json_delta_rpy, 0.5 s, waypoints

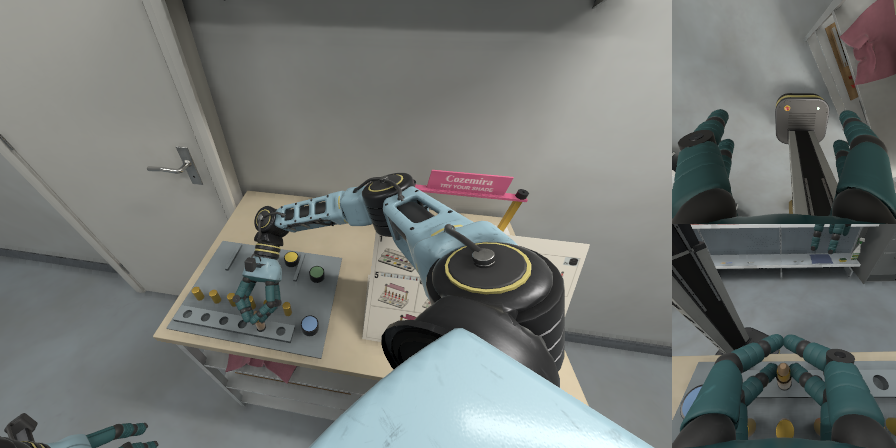R 428 -163 92, -41 73 -55, 87 49 0, 0, tips 19 -8 130, 19 7 129, -19 13 131, -19 -14 131. L 383 150 119, 0 0 -100, 0 -100 0, 112, tips 19 66 131, 19 -66 131, -19 -66 131, -19 66 131. Base. Head -50 45. Camera 106 -63 665, 45 -55 -70, -77 -64 0

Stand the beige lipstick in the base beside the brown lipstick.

{"right": {"position": {"x": -14.1, "y": -74.5, "z": 41.0}, "rotation": {"roll": -2.7, "pitch": -1.9, "yaw": 12.0}, "thumb": {"thumb_x": 0.0, "thumb_y": 0.0, "thumb_z": -0.2}, "index": {"index_x": 0.0, "index_y": -0.9, "index_z": -0.4}, "middle": {"middle_x": 0.0, "middle_y": -7.0, "middle_z": -2.4}, "ring": {"ring_x": 0.0, "ring_y": 6.8, "ring_z": -2.2}}, "left": {"position": {"x": -0.1, "y": -0.2, "z": 0.1}}, "base": {"forward": 0.0, "left": 0.1, "turn_left": 0.0}}
